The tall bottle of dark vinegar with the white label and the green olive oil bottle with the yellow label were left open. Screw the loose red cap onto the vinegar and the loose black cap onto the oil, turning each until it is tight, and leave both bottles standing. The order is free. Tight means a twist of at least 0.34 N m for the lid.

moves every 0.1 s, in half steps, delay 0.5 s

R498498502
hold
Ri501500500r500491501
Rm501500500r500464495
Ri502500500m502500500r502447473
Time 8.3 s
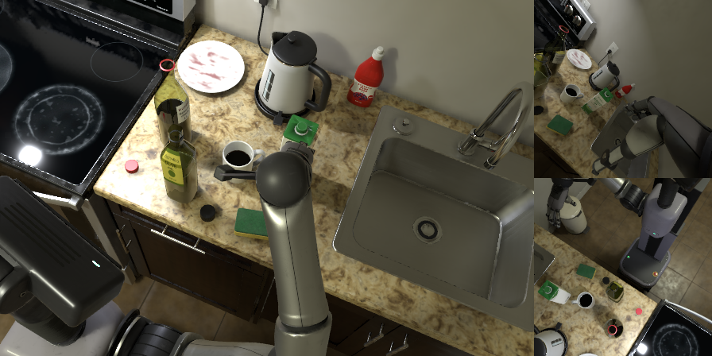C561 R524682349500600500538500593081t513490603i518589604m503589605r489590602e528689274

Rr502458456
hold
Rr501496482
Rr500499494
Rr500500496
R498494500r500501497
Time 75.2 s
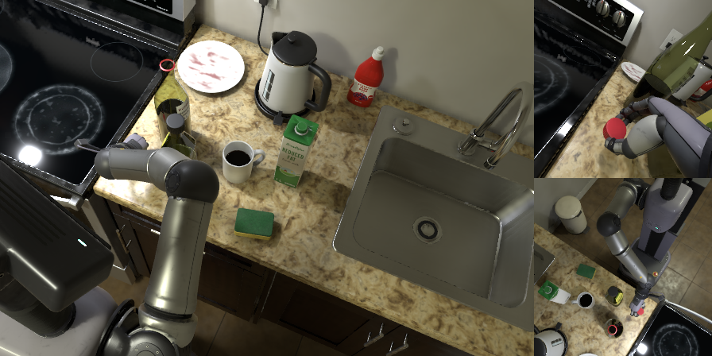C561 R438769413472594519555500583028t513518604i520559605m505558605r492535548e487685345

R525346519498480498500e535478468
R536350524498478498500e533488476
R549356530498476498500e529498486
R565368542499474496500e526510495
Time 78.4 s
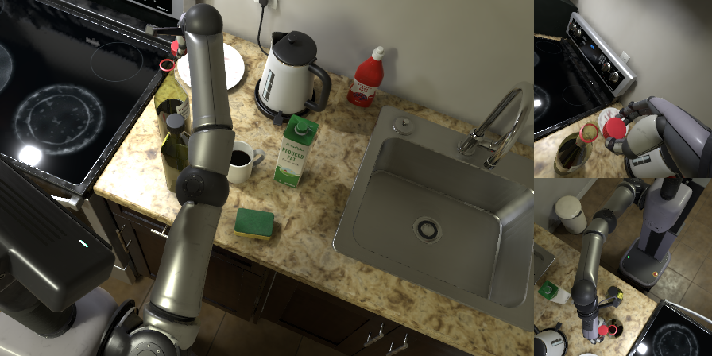C561 R470706439473596499498501600028t513518604i520559605m505558605r491536547e489689346

R498512498500500500500
R498512498
R498512498
R498514498
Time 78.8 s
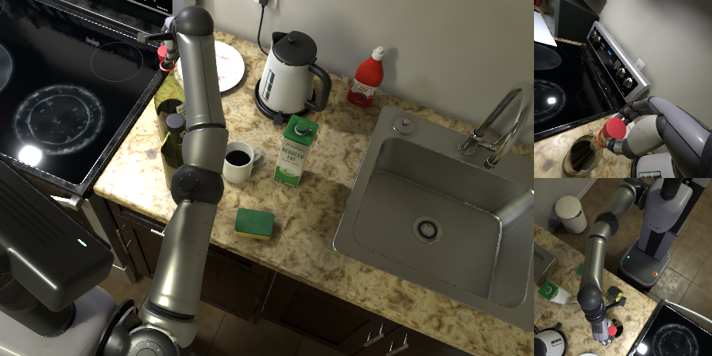C561 R465709438474597495486501599028t513518604i520559605m505558605r491536547e488691347

R498512498
R498512498
R498512500
R496512497
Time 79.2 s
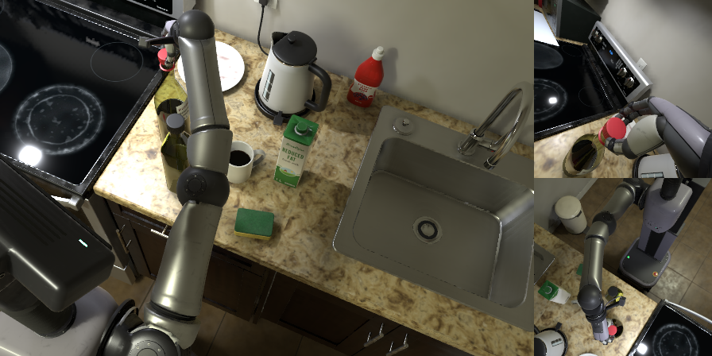C561 R465711438474597495486501599028t513518604i520559605m505558605r491536547e491691347

R498510498
Ri498493498
Rt501512498i498492498m501495499
Rt502513498i498491498
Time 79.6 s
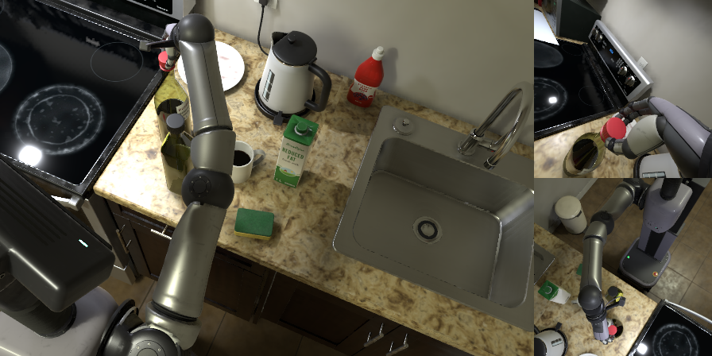C561 R465714438474597495486501599028t513518604i520559605m505558605r491536547e492691346

Rt502514497m500494498
hold
Re504508503
R496506497500508500500
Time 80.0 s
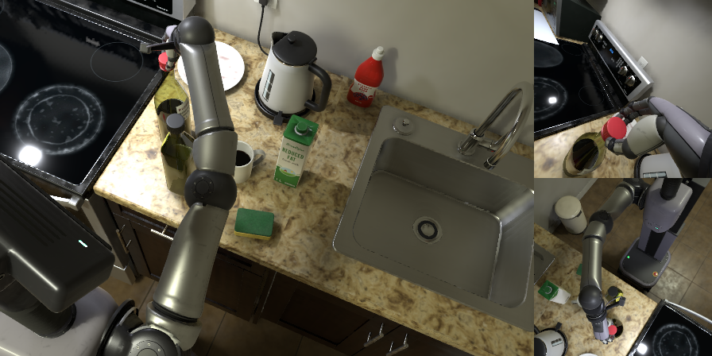C561 R465714438474596496486501599028t513518604i520559605m505558605r491536547e493692346

R497506495500520502500
R497506495499538504500
R497506495499552506500
R497506495500566508500
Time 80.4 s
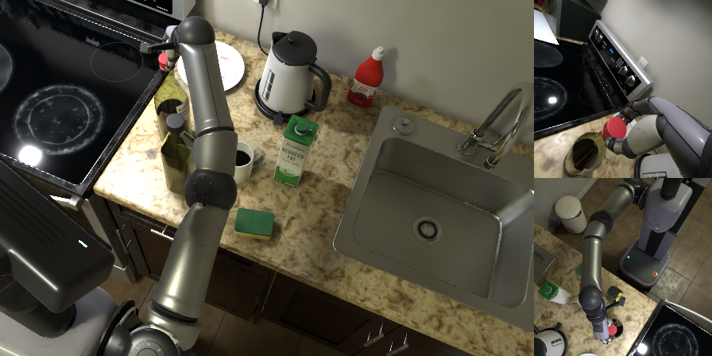C561 R465714438474596496486501599028t513519604i520559605m505558605r491536547e493692346

R497506493500578508500e505458476
R495506493501586506500
R493506493501588504500
R493506494502590502500
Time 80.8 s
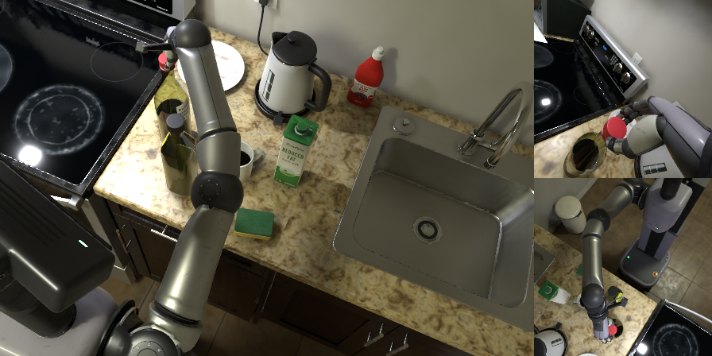C561 R465714438472596500502501600028t513519604i520559605m505558605r491536547e497690344

R493506494502590500500e432474503
R493506496502590498500e418488512
R493506496500590498500e408506520
R490506498500584498500e405522526
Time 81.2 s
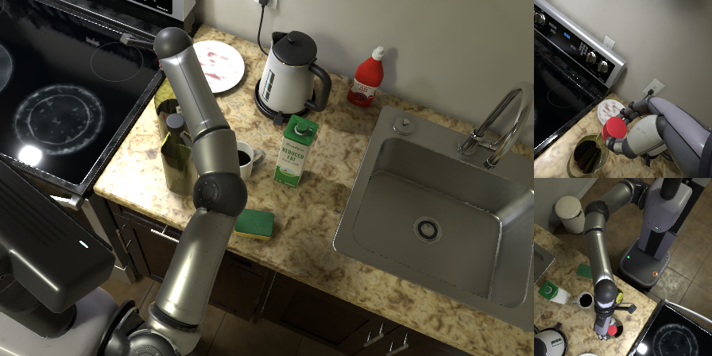C561 R465714437470595511538501592027t513519604i520560605m505558605r491536547e497685341

R490506498500576498500
R490504498500562498500
R492504500500546498500t500510498i499493498m500496499
R494502501500530500500t500503500i500498500m500499500
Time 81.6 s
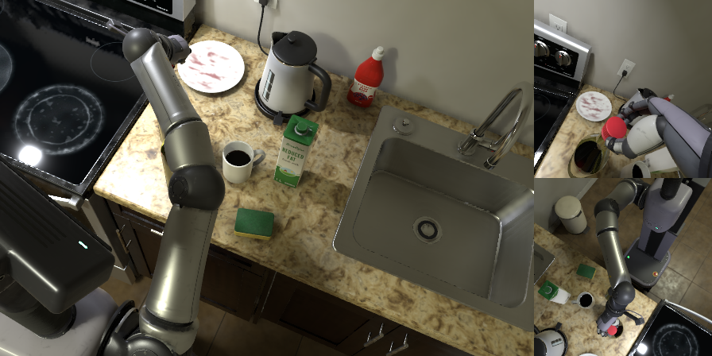C561 R465715437478594524577501564027t513519604i520560605m505558604r491536547e488679341

R498498502500514500500t500499500i500501500m500501500e478524510
R500494500504494501500t501498500i500502500m500502500
R504492501508474502500t501497500i500503500m500503500
R506492499515448505500t501496500i500504500m500504500
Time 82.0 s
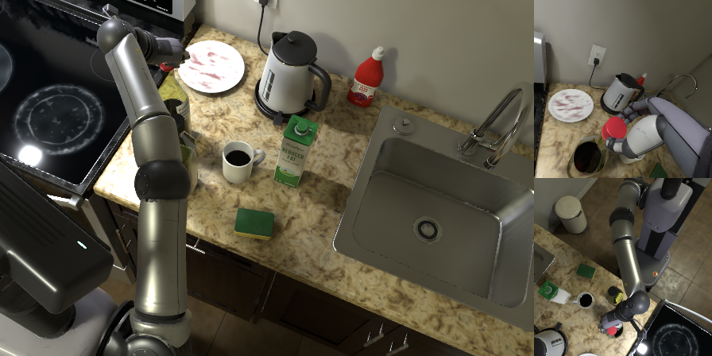C561 R465715437491595531596500527028t513519604i520559605m505558604r491536547e471685346

R507494497519424508500t501488500i500511500m500512500r500499504e638448455
R507496495518400512500t500488500r501498505
R505498497514384513500t500493500r501498506
R504496501508374512500t500499500r500499505e628550483
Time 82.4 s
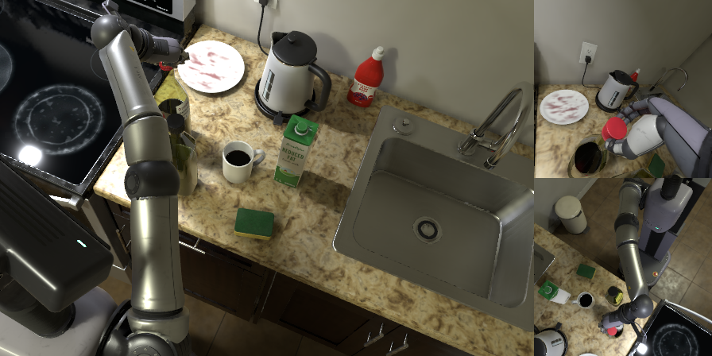C561 R464714438491594533596500526033t512516604i520562605m505561605r491536547e472685346

R503496505505372507500t500502500m500500501r500500504
R504494509505378505500t500506500i500497500m500497500r500500502
R504496511504390503500t500504500m500497500
R502498509504412503500t500505500
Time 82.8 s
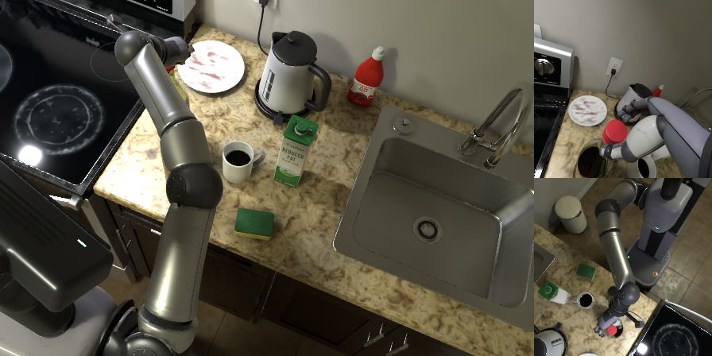C561 R465714438474591533579500561054t513505605i520572605m505571605r491534551e487679341

R499500504504432503500t499500500i500499500
R496500499502456502500
R496500497t500499500
hold
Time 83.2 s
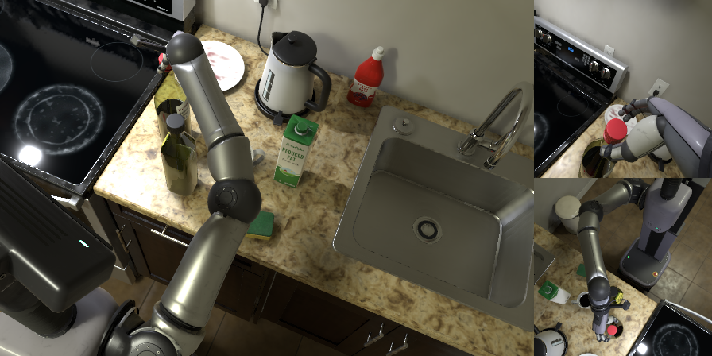C561 R465714438456589509524502597050t513508605i520571605m505571605r492534555e503688340

hold
hold
hold
hold
